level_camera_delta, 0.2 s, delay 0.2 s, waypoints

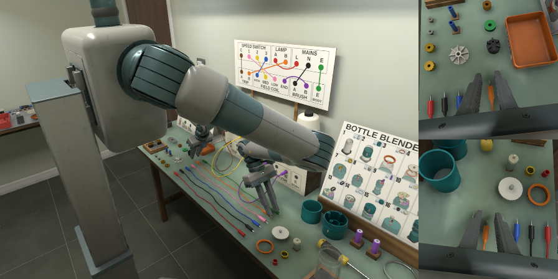R 191 730 798, 29 86 -41, -82 0 -57, 27. L -131 730 1255, -29 86 41, 82 0 58, 27. Camera 1592, -3 45 89, 100 7 0

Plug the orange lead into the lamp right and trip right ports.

R496510504 L504510494
